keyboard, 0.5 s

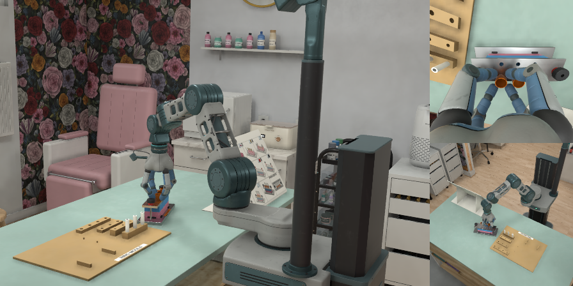R -188 580 1891, 0 100 0, 80 0 60, 30, tips 0 -24 157, 25 0 157, 0 25 157, -24 0 157. Base. Camera 1522, 1 20 98, 100 -3 0

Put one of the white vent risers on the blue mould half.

> a6 r43 s25 z3 thumb 0 -1 1
